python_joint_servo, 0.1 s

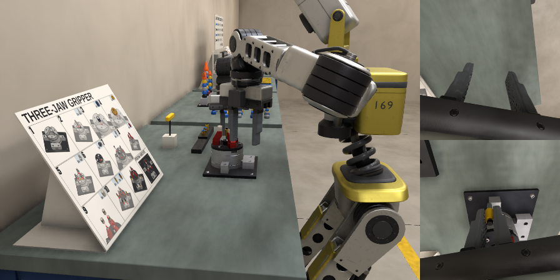R joints 101 43 -97 121 -80 79 155, 355 -108 949, -3 14 -99, -98 -19 0, 11. L joints 123 75 -99 136 -68 100 -59, 280 264 1029, 0 0 -100, -86 51 0, 50. Torso joints 379. Base. Camera 242 1135 1257, 13 -96 -26, -99 -13 0
right.servo_j([1.757, 0.757, -1.694, 2.111, -1.391, 1.379, 2.712])
right.gripper.move(0.011)
left.servo_j([2.144, 1.316, -1.724, 2.374, -1.179, 1.742, -1.022])
left.gripper.move(0.050)
torso.move(0.379)
base.move(0.000, 0.000, 0.000)

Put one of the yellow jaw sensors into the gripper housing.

right.servo_j([1.736, 0.693, -1.700, 2.118, -1.421, 1.351, 2.781])
right.gripper.move(0.000)
